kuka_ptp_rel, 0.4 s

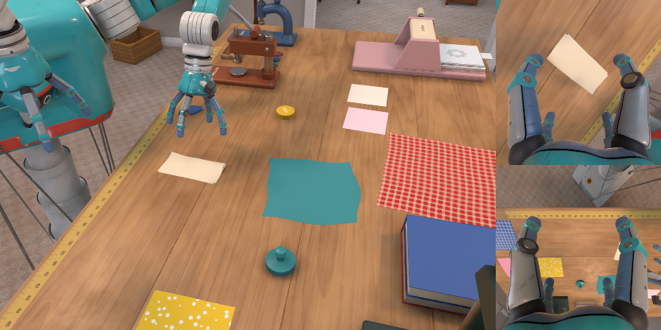R joints 118 22 -73 71 115 -98 -13, 416 44 269, 0 0 -100, 0 100 0, 126, tips 0 -73 123, 72 0 123, 0 72 123, -72 0 123. L joints 108 110 -113 140 -82 55 -7, 320 342 99, 20 -26 -94, 58 -75 33, 125, tips 0 69 123, 70 0 123, 0 -69 123, -69 0 123. Torso joints 412. Camera 1066 78 625, -68 36 -64, 50 87 -4

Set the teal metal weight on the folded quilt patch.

R: PTP_REL {A1 0.04, A2 0.01, A3 0.02, A4 0.10, A5 0.02, A6 0.01, A7 0.10}
L: PTP_REL {A1 -0.78, A2 -11.13, A3 2.99, A4 -7.71, A5 -4.19, A6 0.58, A7 -6.39}
L: GRIP(92.6)
L: SET_thumb({thumb_x 0.0, thumb_y -8.1, thumb_z 0.2})
L: SET_index({index_x -14.6, index_y 0.0, index_z 0.5})
L: SET_middle({middle_x 0.0, middle_y 14.6, middle_z 0.4})
L: SET_ring({ring_x 14.8, ring_y 0.0, ring_z 0.5})
